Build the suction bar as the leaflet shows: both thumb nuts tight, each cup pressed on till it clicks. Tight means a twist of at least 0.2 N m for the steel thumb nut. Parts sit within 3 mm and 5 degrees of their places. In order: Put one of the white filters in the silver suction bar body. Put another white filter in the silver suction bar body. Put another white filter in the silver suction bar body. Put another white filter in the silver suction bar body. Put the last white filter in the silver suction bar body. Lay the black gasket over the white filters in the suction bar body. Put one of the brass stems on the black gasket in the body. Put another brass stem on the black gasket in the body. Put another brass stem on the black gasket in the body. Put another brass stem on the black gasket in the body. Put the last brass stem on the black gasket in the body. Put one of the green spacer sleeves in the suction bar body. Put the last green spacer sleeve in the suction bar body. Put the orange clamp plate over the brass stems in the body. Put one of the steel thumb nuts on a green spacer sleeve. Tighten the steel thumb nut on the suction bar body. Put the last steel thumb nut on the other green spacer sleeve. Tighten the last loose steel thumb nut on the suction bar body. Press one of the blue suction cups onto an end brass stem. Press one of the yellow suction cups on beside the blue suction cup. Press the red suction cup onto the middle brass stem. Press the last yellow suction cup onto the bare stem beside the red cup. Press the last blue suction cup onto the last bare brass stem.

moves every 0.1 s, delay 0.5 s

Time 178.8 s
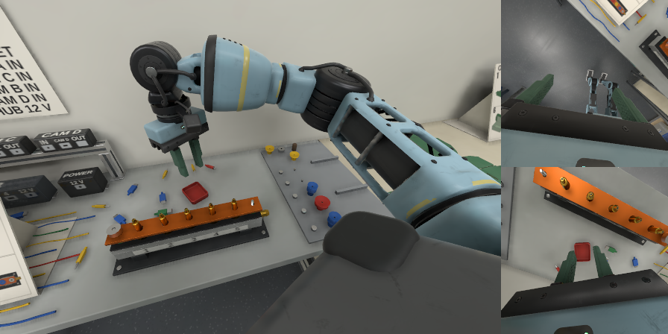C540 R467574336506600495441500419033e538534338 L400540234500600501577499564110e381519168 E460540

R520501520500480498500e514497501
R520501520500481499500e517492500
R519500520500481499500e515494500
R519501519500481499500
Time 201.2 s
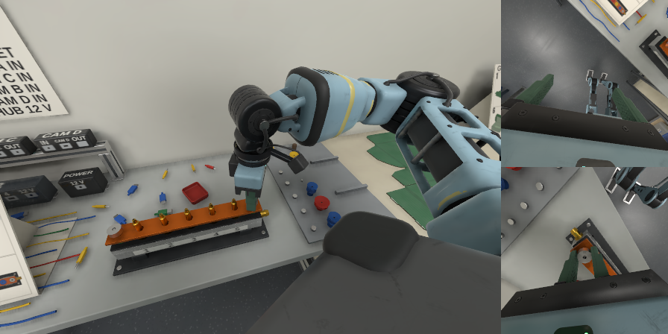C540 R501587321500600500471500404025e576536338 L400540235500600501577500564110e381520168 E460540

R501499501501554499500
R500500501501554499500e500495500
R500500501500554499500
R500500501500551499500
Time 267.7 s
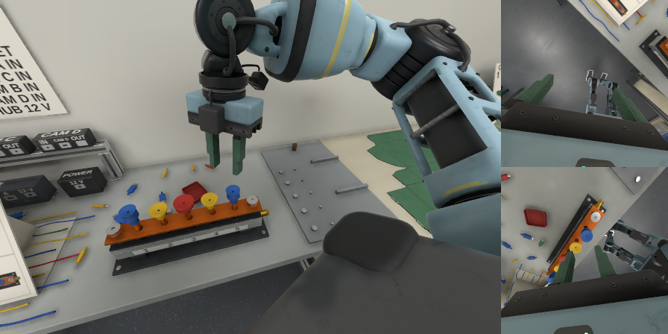C540 R487556318494599489590500456038e564517336 L400539234500600500577500564110e381519168 E460540

hold
R499500500
R500500500
hold
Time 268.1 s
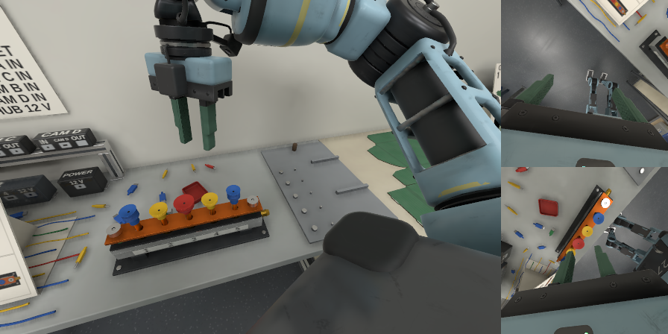C540 R476543318495599489590500456038e551511333 L400539234500600500577500564110e381519168 E460540

hold
hold
hold
hold
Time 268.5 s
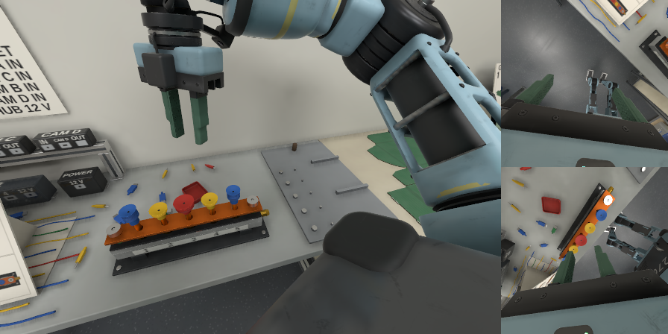C540 R474542318495599489590500456038e551510333 L400539234500600500577500564110e381519168 E460540

hold
hold
hold
hold
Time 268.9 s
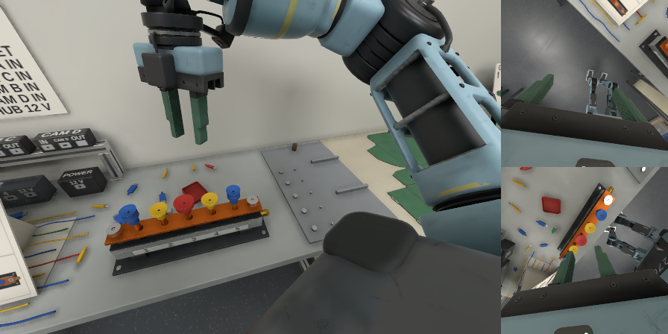C540 R475542318495599489590500456038e551510333 L400539234500600501577500564110e381519168 E460540

hold
hold
hold
hold
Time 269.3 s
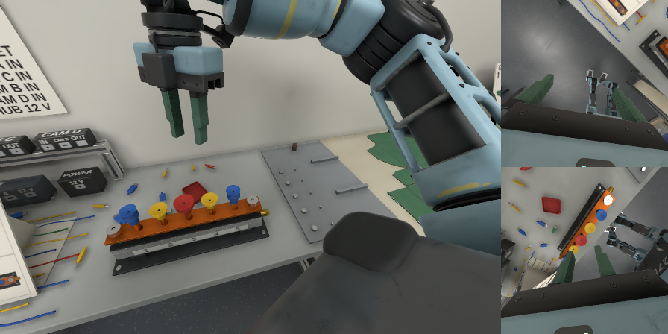C540 R475542318495599489590500456038e551510333 L400539234500600501577500564110e381519168 E460540

done
